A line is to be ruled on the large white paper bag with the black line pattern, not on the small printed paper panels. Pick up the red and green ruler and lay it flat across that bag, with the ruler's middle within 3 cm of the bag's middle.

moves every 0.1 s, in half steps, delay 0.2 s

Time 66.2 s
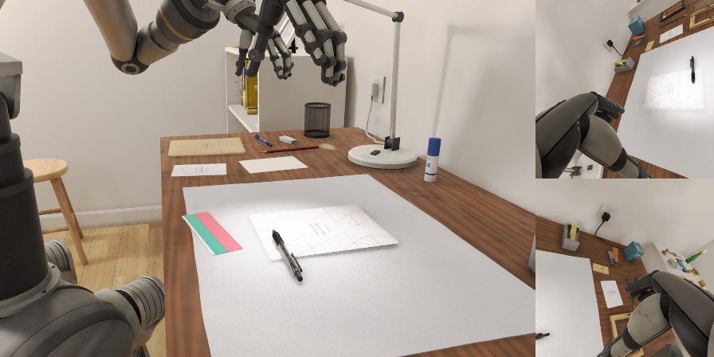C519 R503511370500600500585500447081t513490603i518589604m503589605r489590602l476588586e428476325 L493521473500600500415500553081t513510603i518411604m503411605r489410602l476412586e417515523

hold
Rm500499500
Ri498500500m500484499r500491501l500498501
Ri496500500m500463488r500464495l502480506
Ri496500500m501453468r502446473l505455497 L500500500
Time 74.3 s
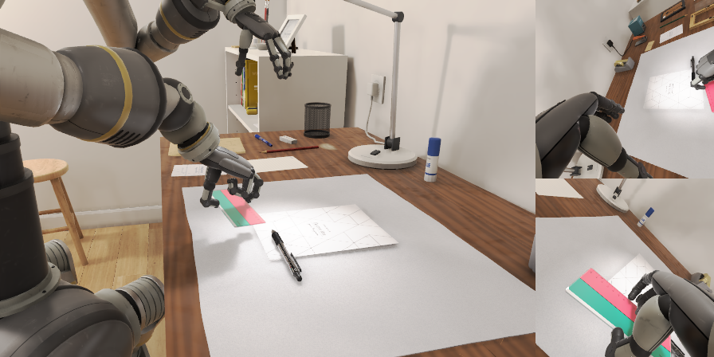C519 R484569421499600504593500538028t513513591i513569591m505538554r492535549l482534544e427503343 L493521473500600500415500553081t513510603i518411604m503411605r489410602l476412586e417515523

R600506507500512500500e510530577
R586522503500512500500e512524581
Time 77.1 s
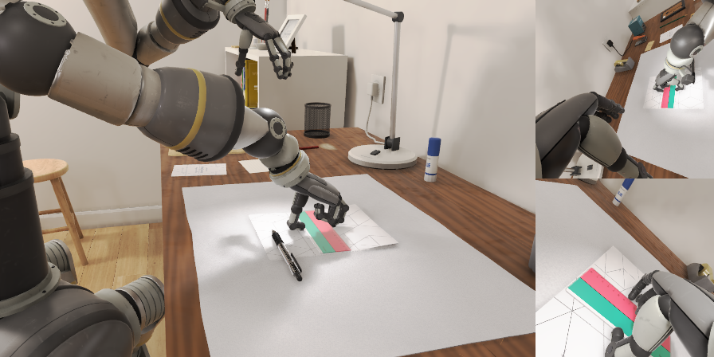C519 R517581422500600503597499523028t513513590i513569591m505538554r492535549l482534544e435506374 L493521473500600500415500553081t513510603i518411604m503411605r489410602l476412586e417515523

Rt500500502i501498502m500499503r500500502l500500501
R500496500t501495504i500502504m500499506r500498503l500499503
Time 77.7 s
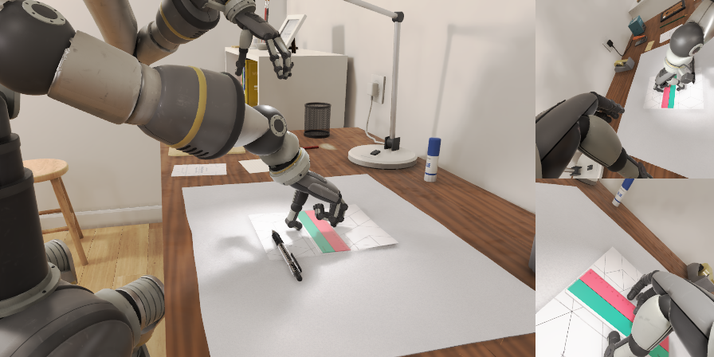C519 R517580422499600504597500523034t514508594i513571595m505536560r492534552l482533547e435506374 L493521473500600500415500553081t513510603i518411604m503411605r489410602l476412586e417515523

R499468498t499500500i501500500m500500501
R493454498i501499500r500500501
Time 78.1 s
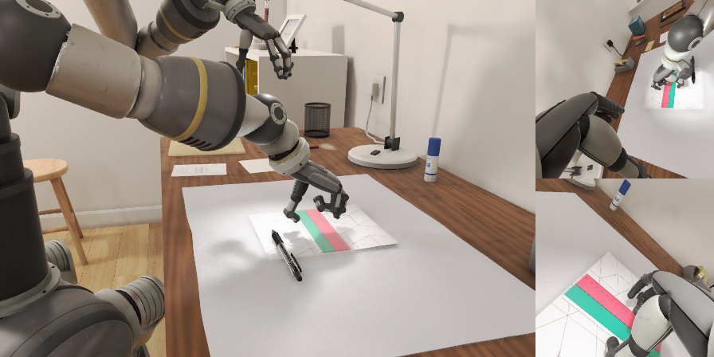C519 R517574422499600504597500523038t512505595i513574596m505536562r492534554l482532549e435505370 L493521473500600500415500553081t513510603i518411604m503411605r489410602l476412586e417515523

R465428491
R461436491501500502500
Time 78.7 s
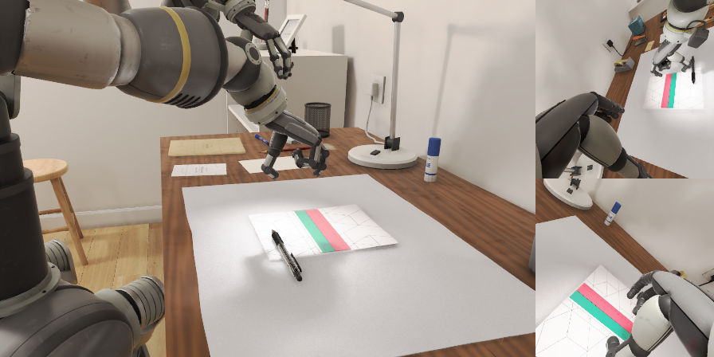C519 R507555419499600504597500523038t512505595i513574596m505537562r492534555l482532550e435499353 L493521473500600500415500553081t513510603i518411604m503411605r489410602l476412586e417515523

hold
hold
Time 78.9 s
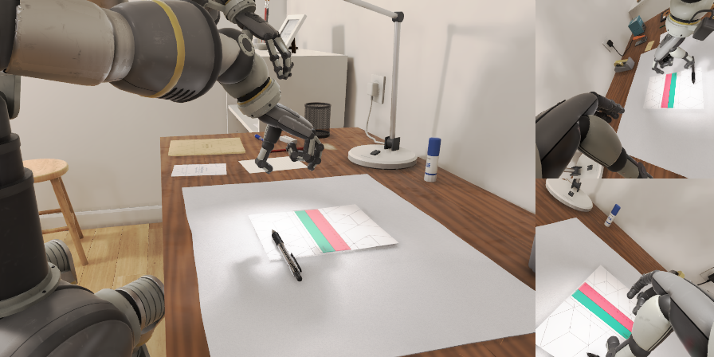C519 R505553419499600504597500523038t512505595i513574596m505537562r492534555l482532550e434499351 L493521473500600500415500553081t513510603i518411604m503411605r489410602l476412586e417515523

hold
hold
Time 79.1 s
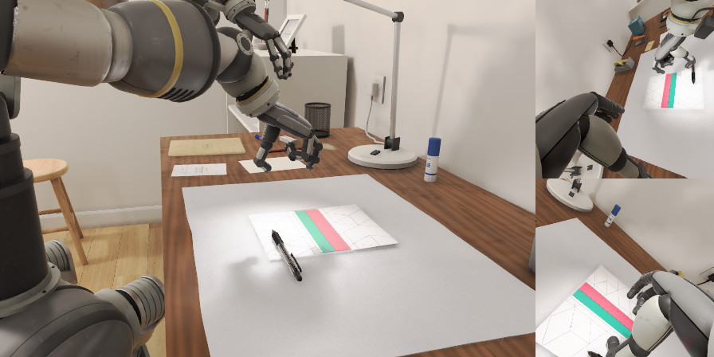C519 R505553419498600504597501523038t512505595i513574596m505537562r492534555l482532550e433499350 L493521473500600500415500553081t513510603i518411604m503411605r489410602l476412586e417515523

hold
hold
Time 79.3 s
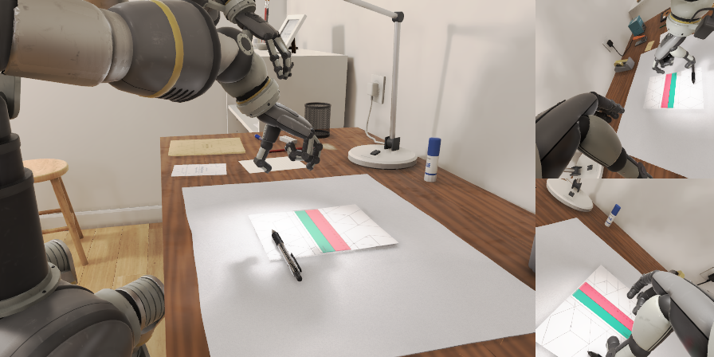C519 R505553419498600504597501523038t512505595i513574596m505537562r492534555l482532550e433499350 L493521473500600500415500553081t513510603i518411604m503411605r489410602l476412586e417515523

hold
hold
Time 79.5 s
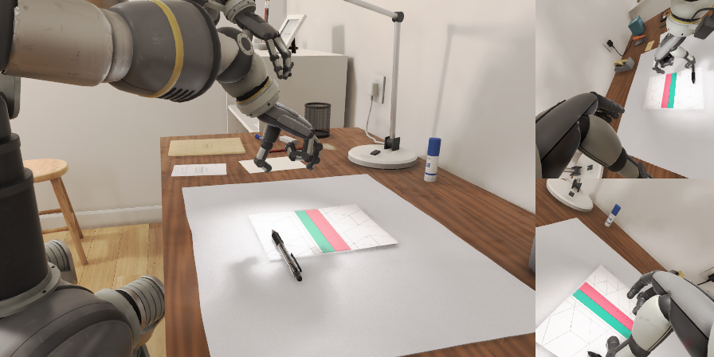C519 R505553419498600504597501523038t512505595i513574596m505537562r492534555l482532550e433499350 L493521473500600500415500553081t513510603i518411604m503411605r489410602l476412586e417515523

hold
hold
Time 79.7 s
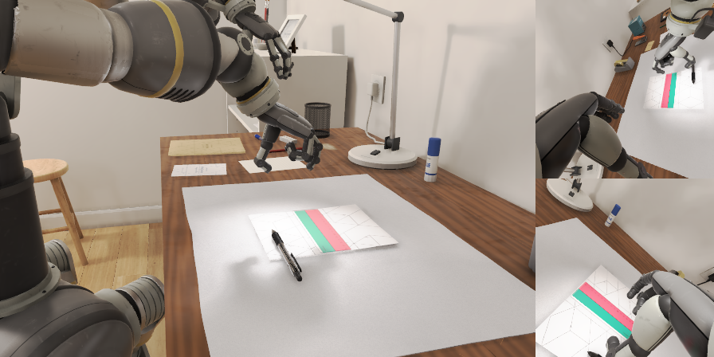C519 R505553419498600504597501523038t512505595i513574596m505537562r492534555l482532550e433499350 L493521473500600500415500553081t513510603i518411604m503411605r489410602l476412586e417515523

done
